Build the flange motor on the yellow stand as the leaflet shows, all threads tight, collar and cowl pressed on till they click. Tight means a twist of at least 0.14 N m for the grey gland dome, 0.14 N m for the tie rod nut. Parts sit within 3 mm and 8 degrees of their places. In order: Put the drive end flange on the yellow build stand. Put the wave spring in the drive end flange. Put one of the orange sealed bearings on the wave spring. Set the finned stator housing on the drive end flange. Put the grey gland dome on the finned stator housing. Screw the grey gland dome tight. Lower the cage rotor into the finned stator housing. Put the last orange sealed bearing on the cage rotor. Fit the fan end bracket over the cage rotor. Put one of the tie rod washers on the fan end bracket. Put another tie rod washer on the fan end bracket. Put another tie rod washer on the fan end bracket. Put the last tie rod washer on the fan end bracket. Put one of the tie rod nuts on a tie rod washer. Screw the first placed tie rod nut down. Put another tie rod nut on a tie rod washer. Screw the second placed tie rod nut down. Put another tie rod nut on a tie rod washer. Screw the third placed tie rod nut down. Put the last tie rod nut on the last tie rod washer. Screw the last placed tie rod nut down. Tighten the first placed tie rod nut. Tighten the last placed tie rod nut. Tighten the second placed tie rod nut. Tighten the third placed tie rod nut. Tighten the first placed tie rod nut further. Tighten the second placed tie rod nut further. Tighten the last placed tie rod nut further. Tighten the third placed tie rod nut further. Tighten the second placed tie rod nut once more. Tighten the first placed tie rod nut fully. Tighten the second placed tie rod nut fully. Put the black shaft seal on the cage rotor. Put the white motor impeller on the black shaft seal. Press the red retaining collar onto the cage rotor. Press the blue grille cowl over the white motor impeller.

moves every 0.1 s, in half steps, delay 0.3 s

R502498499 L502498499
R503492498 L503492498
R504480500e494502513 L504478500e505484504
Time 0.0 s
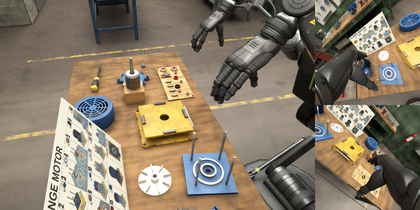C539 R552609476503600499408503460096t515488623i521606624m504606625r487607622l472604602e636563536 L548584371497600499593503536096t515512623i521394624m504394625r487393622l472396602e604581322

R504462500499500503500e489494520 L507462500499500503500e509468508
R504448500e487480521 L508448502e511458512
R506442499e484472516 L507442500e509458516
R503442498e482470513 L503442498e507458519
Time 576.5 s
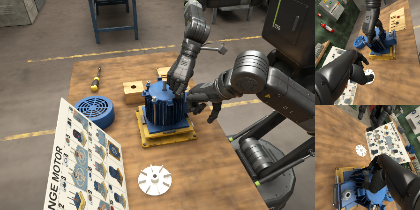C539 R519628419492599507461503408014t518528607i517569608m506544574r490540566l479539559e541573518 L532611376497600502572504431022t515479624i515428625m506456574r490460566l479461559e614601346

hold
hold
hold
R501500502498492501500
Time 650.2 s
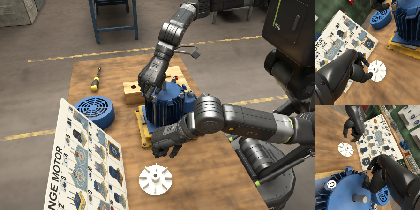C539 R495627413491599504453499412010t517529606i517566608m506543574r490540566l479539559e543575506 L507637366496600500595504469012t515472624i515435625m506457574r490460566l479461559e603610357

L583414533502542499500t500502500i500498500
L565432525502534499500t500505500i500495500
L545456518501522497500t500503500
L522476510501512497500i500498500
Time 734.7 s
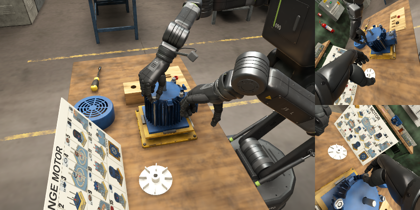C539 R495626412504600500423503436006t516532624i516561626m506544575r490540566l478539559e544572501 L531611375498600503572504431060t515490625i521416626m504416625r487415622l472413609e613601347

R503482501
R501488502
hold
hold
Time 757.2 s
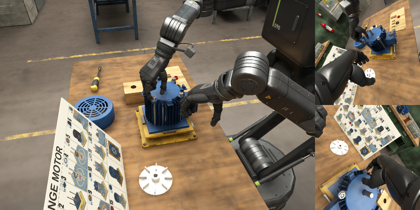C539 R498624415515599507421516441016t515527625i515571626m507544575r490540566l478539560e545571498 L531611375498600503572504431060t515490625i521416626m504416625r487415622l472413609e613601347

hold
hold
hold
hold
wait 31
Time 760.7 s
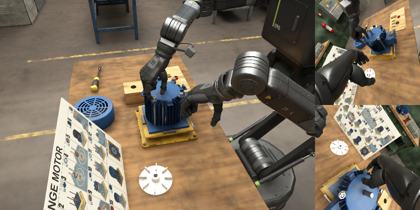C539 R498624415514599507420516441016t515527625i515571626m507544575r490540566l478539560e545571498 L531611375498600503572504431060t515490625i521416626m504416625r487415622l472413609e613601347

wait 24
R510506497501490497500
R509506495501482497500
R510504497501478497500
R511502498499478498500
R509502499499478498500
R505502504500480500500
R498502508500480500500
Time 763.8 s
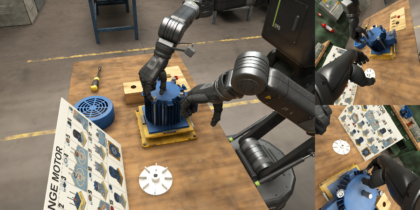C539 R498625414514599509426516435015t515527625i515570626m507544575r490540566l478539560e545572498 L531611375498600503572504431060t515490625i521416626m504416625r487415622l472413609e613601347

R498502508500482500500
R498500508500488500500
hold
hold
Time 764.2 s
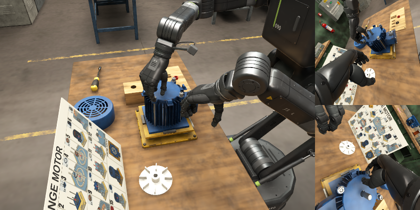C539 R499625414513599510438516423014t515527625i515568625m506544575r490540566l479539560e545573499 L532611375497600503572504431060t515490625i521416626m504416625r487415622l472413609e613601347

hold
hold
hold
hold
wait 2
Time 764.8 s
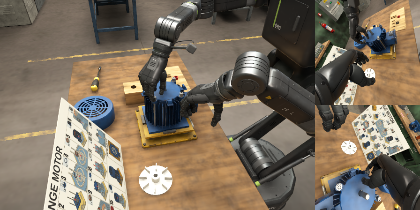C539 R498625414513599511441516421014t515527625i515568626m506544575r490540566l479539560e545573499 L531611375497600503572504431060t515490625i521416626m504416625r487415622l472413609e613601347

hold
hold
hold
hold
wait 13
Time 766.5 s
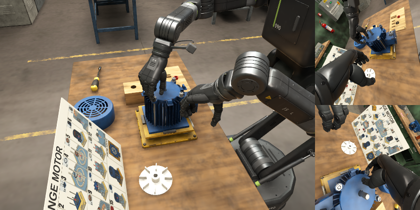C539 R498625414513599511441516421014t515527625i515568626m506544575r490540566l479539560e545573499 L531611375497600503572504431060t515490625i521416626m504416625r487415622l472413609e613601347

hold
hold
hold
hold
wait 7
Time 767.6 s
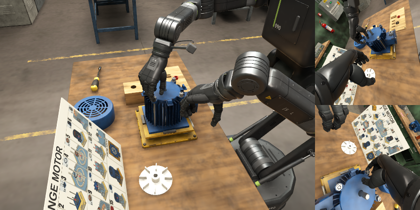C539 R498625414513599511441516421014t515527625i515568626m506544575r490540566l479539560e545573499 L531611375497600503572504431060t515490625i521416626m504416625r487415622l472413609e613601347

hold
hold
hold
hold
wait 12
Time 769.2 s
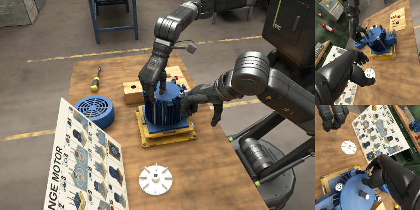C539 R498625414513599511441516421014t515527625i515568626m506544575r490540566l478539560e545573499 L531611375497600503572504431060t515490625i521416626m504416625r487415622l472413609e613601347

hold
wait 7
R498500497
R496498489
R497496488
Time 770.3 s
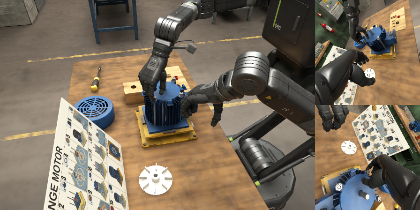C539 R498625414513599511441516421014t515527625i515568626m506544575r490540566l479539560e545573499 L531611375497600503572504431060t515490625i521416626m504416625r487415622l472413609e613601347

hold
hold
hold
hold
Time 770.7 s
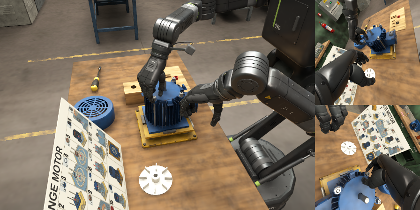C539 R497625412513599511441517421013t515527625i515566625m506544574r490540566l479539560e546573495 L531611375498600503572504431060t515490625i521416626m504416625r487415622l472413609e613601347

R500498504498498504500t500503500i500498500
R497498506492496507500t500504499i500497499e493500520
R495500507489496509500t501514496i502487496m500500498r500501498l500500498
R493498508489496509500t500502500i500499500m499500500r500501500l500499500
R497500506491496508500t500509498i501492498m500500499r500500499l500500499
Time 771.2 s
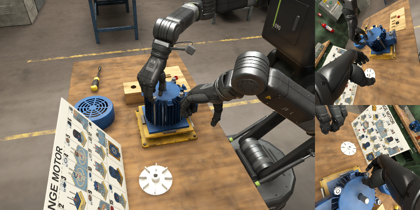C539 R497625412511599510441515420011t515528625i515565625m506544574r490540566l479539560e545573497 L531611375497600503572504431060t515490625i521416626m504416625r487415622l472413609e613601347

R496500509491496508500t501514495i502487495m500500497r500500497l501500498
R499500505493498504500t501516494i502484494r500500497
R500506507t501509497i501493498m500500497r500500497l501501497
Rt500503499i500497499m500500497r500500497
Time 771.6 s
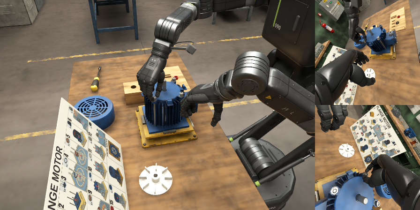C539 R496625412505600503443505418000t516536623i516558623m506544574r490541565l478539559e544574503 L531611375497600503572504431060t515490625i521416626m504416625r487415622l472413609e613601347

Rt500500501i500500501m500500497l500500498
R504508502t499497501i499502501m500500497r500500497l500500498
Rt499494502i499504502m500500497r500501497l500501498
Rt499494502i499505502r500501499
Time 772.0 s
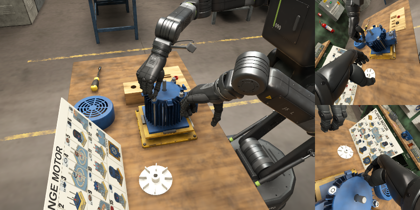C539 R495624413503600501443502418000t516542621i517553622m507544569r490541561l479540555e544575504 L531611375498600503572504431060t515490625i521416626m504416625r487415622l472413609e613601347

Rt499495502m499500500r500501501l501500500
Rt500496501i500503500m499499502r500500502l501499502
R505502501m500499503r500500503
R494500510i499501500m500499503r500499503l500500503
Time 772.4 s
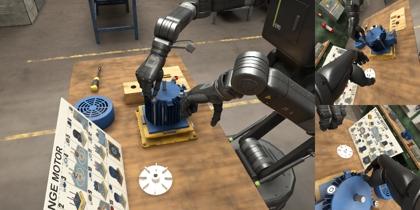C539 R494624413503600501443503418000t515537623i516557624m507544566r490541558l478541553e544575504 L531611375498600503572504431060t515490625i521416626m504416625r487415622l472413609e613601347

R490498519t500499500m500500503l500500502
R501498530t500498501i499502501m499500505r500499504l500499504
R516498528
R500498500m500500502l500500502
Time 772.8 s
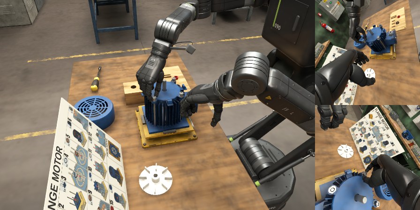C539 R494626413504600501443503418004t515533624i516561625m507543569r490541562l479540556e544575504 L531611375497600503572504431060t515490625i521416626m504416625r487415622l472413609e613601347

Rt500499500m500500501
hold
hold
R502496503
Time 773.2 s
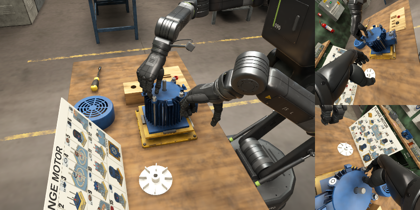C539 R494625416504600501443503418007t515531625i515563626m506543574r490540565l479539559e543576506 L531611375497600503572504431060t515490625i521416626m504416625r487415622l472413609e613601347

hold
R507498512
R514500517498500501500
R515500510
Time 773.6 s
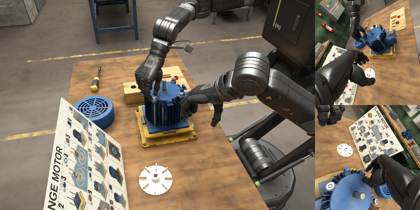C539 R494626415504600501443503418008t515530624i515563626m506543574r490540566l478539559e543576506 L531611375498600503572504431060t515490625i521416626m504416625r487415622l472413609e613601347

R514500492
R514498485
R521498484
R527498487
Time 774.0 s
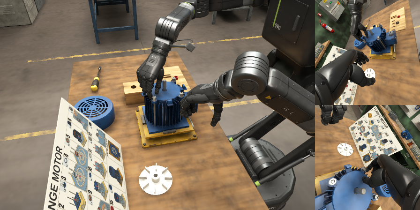C539 R495626417503600500443502418008t515530624i515563626m506543574r490540566l478539559e543576509 L531611375498600503572504431060t515490625i521416626m504416625r487415622l472413609e613601347

R532498484
R512496461
R491496436
R490496443
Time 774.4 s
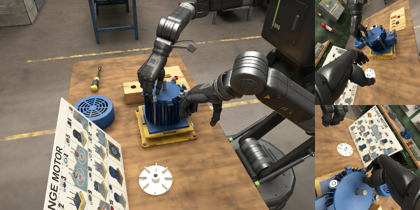C539 R496626417503600501442502419008t515530624i515564626m507543574r491540566l478539559e543576509 L531611375498600503572503431060t515490625i521416626m504416625r487415622l472413609e613601347

R486498492
R485498518
R482498524
R477500520
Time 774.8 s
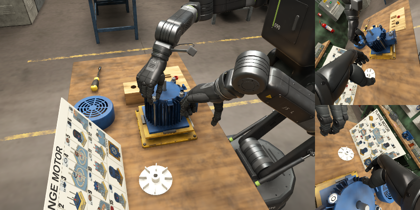C539 R495625407504600501443503418009t516529625i515563626m506543574r491540566l478539559e545576498 L532611374497600503572504431060t515490625i521416626m504416625r487415622l472413609e614601346

R476504518
R495502535t492502500
R515502558t492503500e481496575
R521500548t491503500
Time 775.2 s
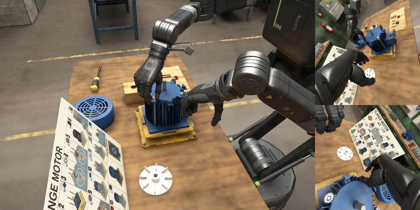C539 R493625410504600500444502417011t526528625i515563626m506543574r491540566l478539559e545576499 L532611375497600503572504431060t515490625i521416626m504416625r487415622l472413609e613601347

R524496509t496501500
R523496484
R521496481
R528498484
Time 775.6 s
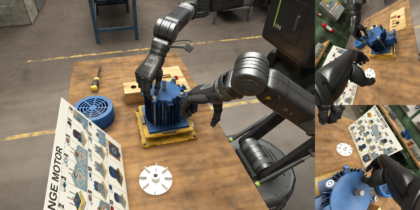C539 R495626418504600500443502418008t518530625i515563626m506543574r491540566l478539559e543576509 L531611376498600503572503431060t515490625i521416626m504416625r487415622l472413609e613601347

R533498486
R517500465
R494502441
R491502448
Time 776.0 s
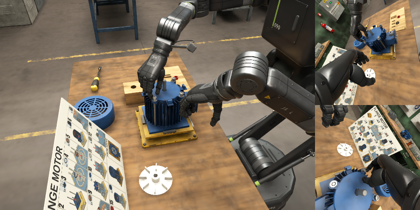C539 R496625417503600501442502419008t515530625i515564626m507543574r491540566l478539559e543575509 L531611375498600503572504431060t515490625i521416626m504416625r487415622l472413609e613601347

R485500490
R482500517t500501499
R479498524
R474500519t496501499
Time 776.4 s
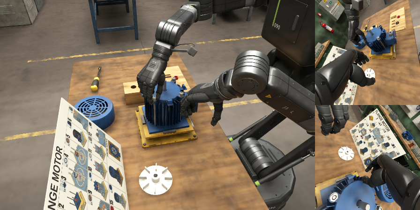C539 R495625408504600501443503418009t516529625i515563626m506543574r491540566l478539559e545576499 L532611374497600503572504431060t515490625i521416626m504416625r487415622l472413609e614601346

R474500515
R487500521t492503500
R504500535t491504500
R512498530
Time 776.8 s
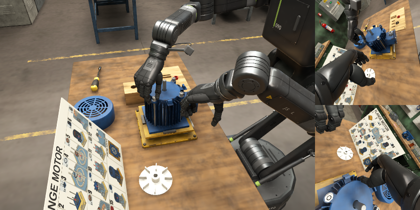C539 R493625410504600500444502417011t525528625i515563626m506543574r491540566l478539559e545576499 L532611375497600503572504431060t515490625i521416626m504416625r487415622l472413609e613601347

R520498507t493504499
R520496491
Rt498500500
hold
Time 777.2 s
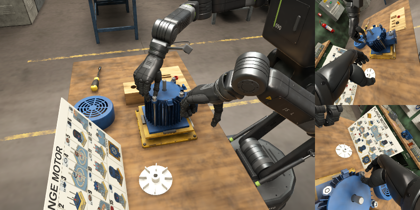C539 R493626414504600500443502418009t518529625i515563626m506543574r491540566l478539559e544576505 L531611375498600503572504431060t515490625i521416626m504416625r487415622l472413609e613601347

hold
R490498510
R484498516
R495496524
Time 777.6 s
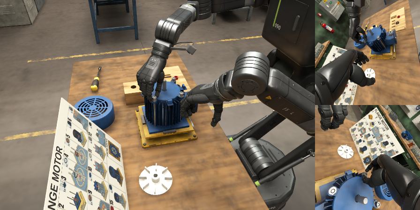C539 R495625412504600500443502418008t515530625i515563626m506543574r491540566l478539559e544576504 L532611375497600503572504431060t515490625i521416626m504416625r487415622l472413609e613601347

R514494524e492492530
R520496511
R515498494
R516500484
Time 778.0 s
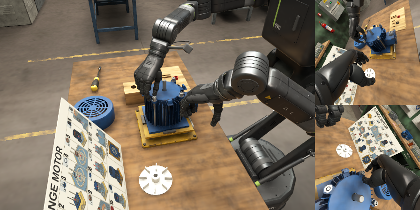C539 R493625415504600500443502418008t515530625i515563626m506543574r491540566l478539559e543576506 L531611375498600503572504431060t515490625i521416626m504416625r487415622l472413609e613601347

R521500484
R530498488500498500500
R532498484
R515500462
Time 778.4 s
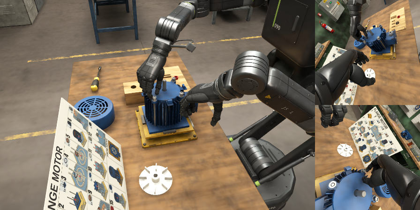C539 R495625416503600500443502418008t515530625i515563626m506543574r491540566l478539559e543575508 L531611375498600503572504431060t515490625i521416626m504416625r487415622l472413609e613601347

R496502440
R491502457
R485500502
R483500523
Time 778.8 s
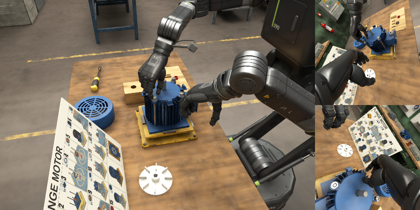C539 R497625412504600500443502418009t515530625i515564626m506543574r491540566l478539559e544575501 L531611376498600502572503431060t515490625i521416626m504416625r487415622l472413609e614602347

R482500524
R477500516
R479504512t494504499
R503502526
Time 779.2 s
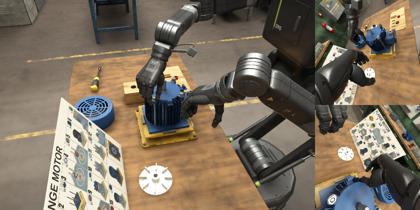C539 R495625409504600501444503417009t518529625i515563626m506543574r491540566l478539559e545576500 L532611374497600503572504431060t515490625i521416626m504416625r487415622l472413609e613602347

R532498544
R533492534t500501500
R524494505
R518496483e503492482
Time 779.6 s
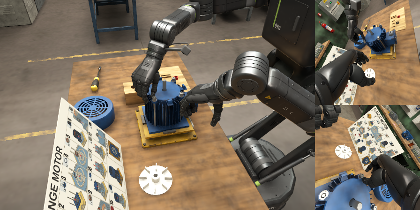C539 R492626413504600501444503417008t515530625i515563626m506543574r491540566l478539559e544576502 L531611375498600503572504431060t515490625i521416626m504416625r487415622l472413609e613602347

R522500478
R529502483
R535504485
R517504462
